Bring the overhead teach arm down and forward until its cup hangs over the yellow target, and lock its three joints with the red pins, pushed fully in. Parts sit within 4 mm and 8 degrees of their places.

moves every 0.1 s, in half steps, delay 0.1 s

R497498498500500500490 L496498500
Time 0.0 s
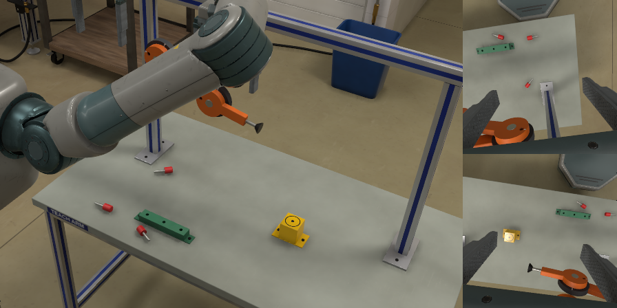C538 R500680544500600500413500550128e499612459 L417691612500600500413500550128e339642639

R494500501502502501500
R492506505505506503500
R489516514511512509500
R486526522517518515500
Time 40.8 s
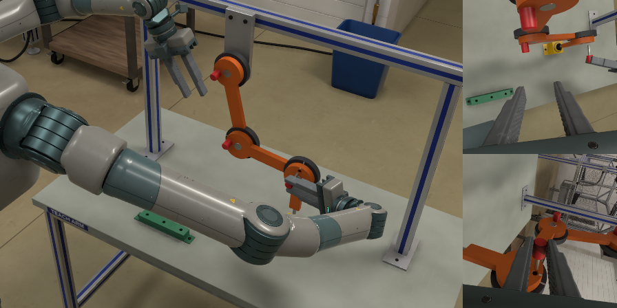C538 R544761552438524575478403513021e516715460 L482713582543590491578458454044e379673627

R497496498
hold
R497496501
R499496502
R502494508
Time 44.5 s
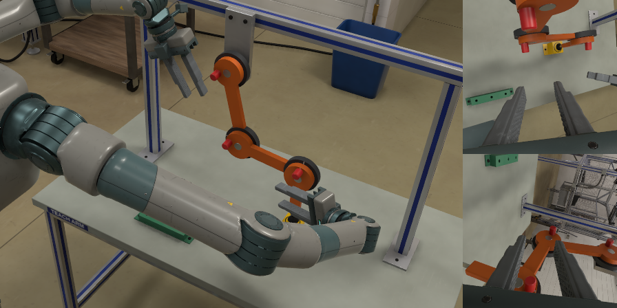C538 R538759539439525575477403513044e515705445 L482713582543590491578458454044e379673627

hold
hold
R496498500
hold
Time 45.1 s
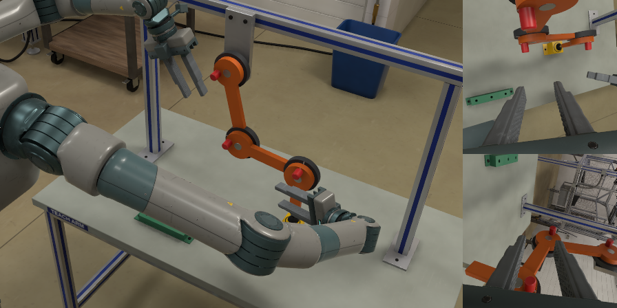C538 R538759539439525575477403513044e515705445 L482713582543590491578458454044e379673627

hold
R496496500
done
